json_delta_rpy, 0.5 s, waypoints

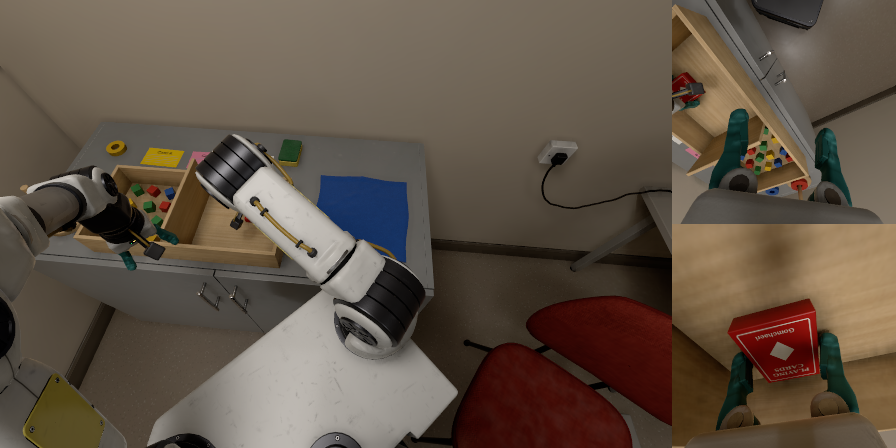R 548 -202 29, 19 -18 -97, 71 71 0, 72. L 441 63 246, 0 0 -100, 0 100 0, 72. Camera -4 -44 804, 40 -33 -86, -64 -77 0

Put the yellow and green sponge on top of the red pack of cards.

{"right": {"position": {"x": 3.3, "y": -6.5, "z": 27.5}, "rotation": {"roll": -0.6, "pitch": -0.7, "yaw": 0.0}}, "left": {"position": {"x": 0.0, "y": -0.1, "z": 0.1}}}
